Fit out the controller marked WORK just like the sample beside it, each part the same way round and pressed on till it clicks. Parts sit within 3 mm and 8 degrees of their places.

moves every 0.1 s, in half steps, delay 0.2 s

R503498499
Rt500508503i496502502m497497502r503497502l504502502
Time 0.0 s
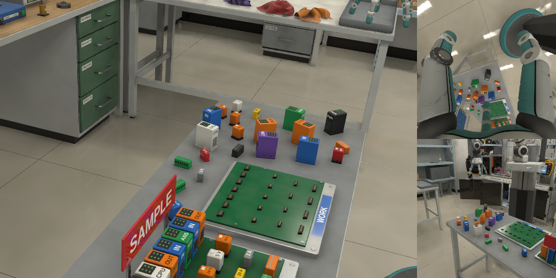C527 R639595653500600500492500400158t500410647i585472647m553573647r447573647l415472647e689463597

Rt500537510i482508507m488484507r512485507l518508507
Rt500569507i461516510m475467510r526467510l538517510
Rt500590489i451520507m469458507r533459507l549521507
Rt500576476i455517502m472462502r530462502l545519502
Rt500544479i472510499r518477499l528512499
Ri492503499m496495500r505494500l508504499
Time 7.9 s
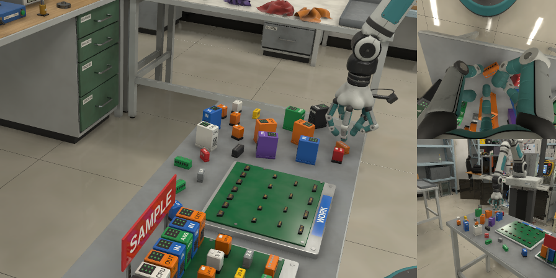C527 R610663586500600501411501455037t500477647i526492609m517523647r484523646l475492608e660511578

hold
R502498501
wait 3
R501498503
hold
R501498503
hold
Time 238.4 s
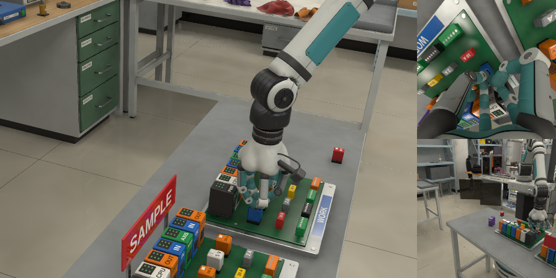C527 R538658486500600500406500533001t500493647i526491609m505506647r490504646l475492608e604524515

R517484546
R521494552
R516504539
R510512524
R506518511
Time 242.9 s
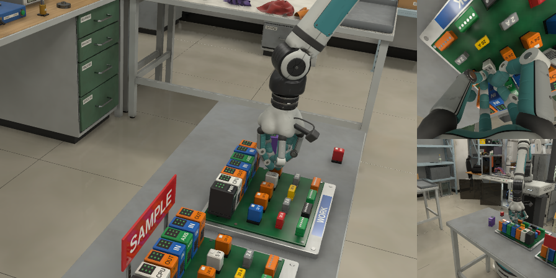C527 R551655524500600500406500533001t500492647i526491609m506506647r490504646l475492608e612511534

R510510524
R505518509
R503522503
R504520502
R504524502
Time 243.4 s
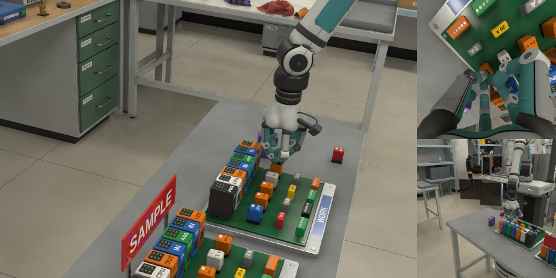C527 R554657533500600500406500533001t500493647i526491609m505506647r490504646l475492608e612510538

hold
R502516501
R502502501
R502486501
R501472503
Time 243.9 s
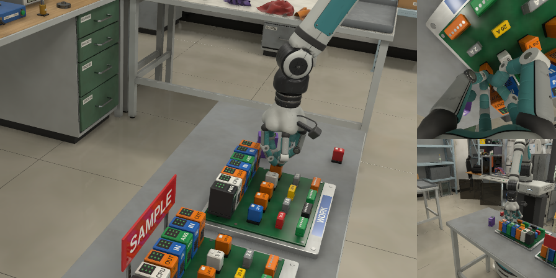C527 R554658533500600500406500533001t500493646i526491609m505506646r490503646l475492608e611511538

R494460508
R472452521
R448448530
R437466532
R440492529
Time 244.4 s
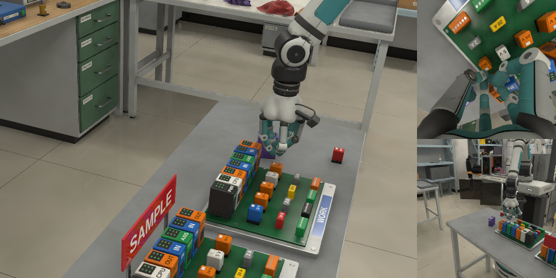C527 R551651535500600500406500533001t500492647i526491609m505506647r490504646l475492608e615508539

R461510516
R482516506
R495520502
R499522502
R504522502
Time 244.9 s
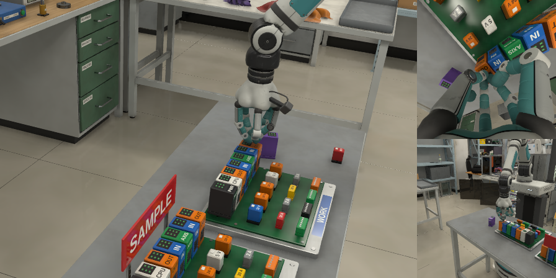C527 R538649541500600500406500533001t500492647i526491609m505506647r490504646l475492608e609513542

R506526500
hold
R504518502
R504502502
R503486499
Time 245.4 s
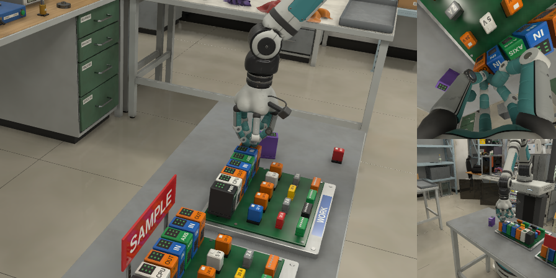C527 R538651541499600500406499533001t500493646i526491609m505506646r490503646l475492608e607514542

R499478491
R497476481
R495486470
R491496464
R492504473
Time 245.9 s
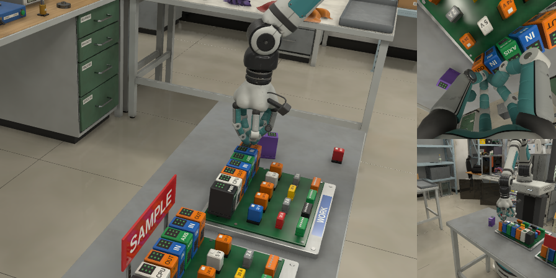C527 R537648539500600500406500533001t500492647i526491609m505506647r490504646l475492608e609513541

R495510485
R500518494
R503520499
R503522503
R503526503
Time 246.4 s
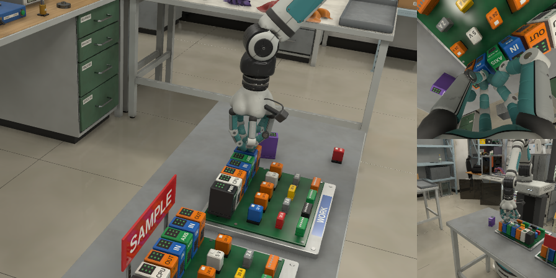C527 R535650532500600500406500533001t500493646i526491609m505506647r490504646l475492608e607515538

R503522503
R502518505
R502502505
R501486503
R498478495
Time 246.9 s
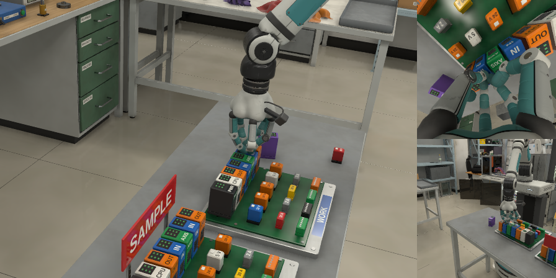C527 R535651532500600500406500533000t500493646i526491609m506505646r491503646l475492608e606516538

R497476481
R493484469
R489494465
R492506473
R497512486
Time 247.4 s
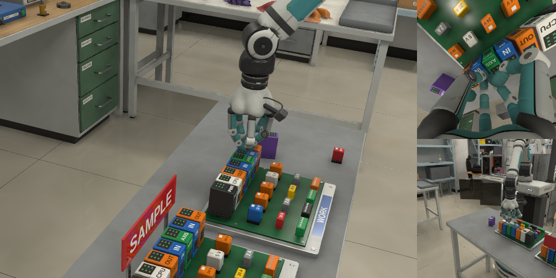C527 R533647528500600500406500533001t500492647i526491609m506506647r490503646l475492608e607514536

R502516494
R503520499
R504522502
R504526502
R504522502
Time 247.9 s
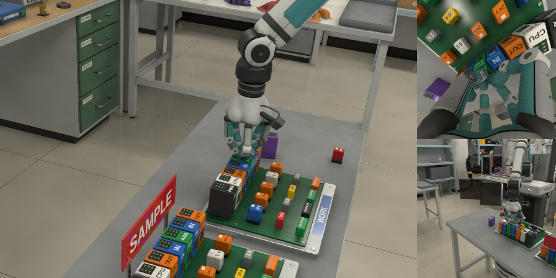C527 R532650524500600500406500533001t500493647i526491609m505506646r490503646l475492608e605517534

hold
hold
R504502502
R503486499
R499478491
R497476481
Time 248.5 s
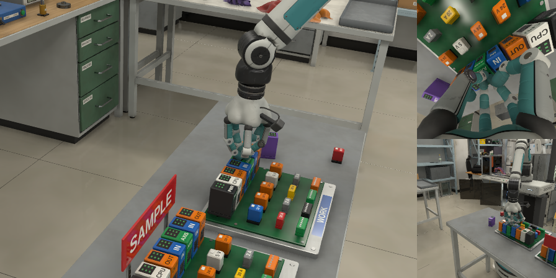C527 R532651524500600500406500533001t500493646i526491609m505506646r490504646l475492608e604517534

R494484472
R490494466
R492506473
R495512485
R500516496
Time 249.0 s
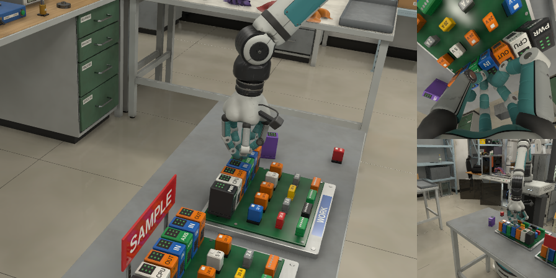C527 R530647517500600500406500533001t500493647i526491609m505506647r490504646l475492608e605517531

R503520499
R504522502
R506526502
R506522502
R509518499
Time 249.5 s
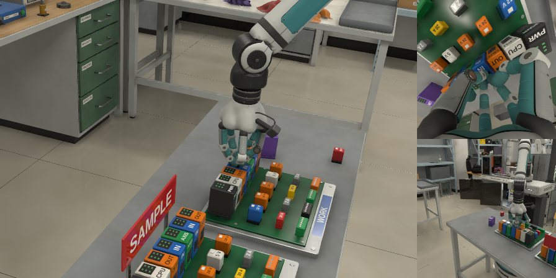C527 R529651515499600500406499533001t500493647i526491609m505505646r490503646l475492608e603519530

R507502499
R507486499
R502478490
R497476481
R493486471
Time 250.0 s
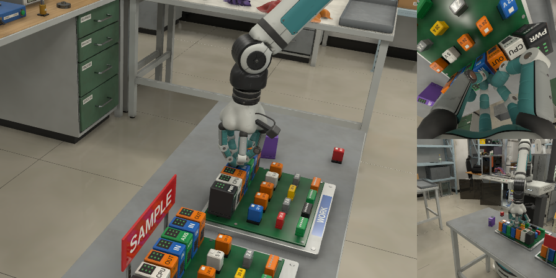C527 R529650515500600500406500533001t500493647i526491609m505506647r490504646l475492608e603519530

R490494466
R494504474
R495510485
R500518496
R502522501
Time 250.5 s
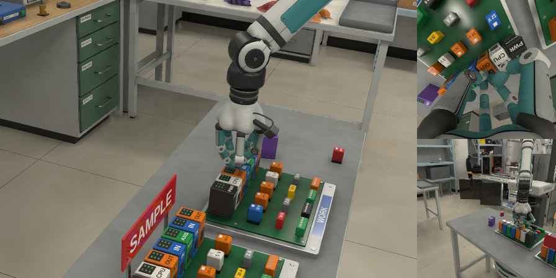C527 R526648508500600500406500533001t500493647i526491609m506506647r490504646l475492608e603520527

R504522502
R504526502
hold
R504518500
R504504500
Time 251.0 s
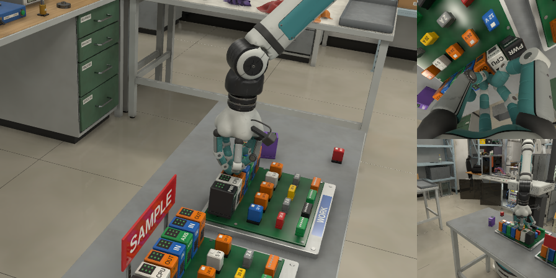C527 R526651507499600500406499533000t500493646i526491609m505506646r490503646l475492608e601522526

R503488497
R502478490
R497474481
R493484471
R490496466
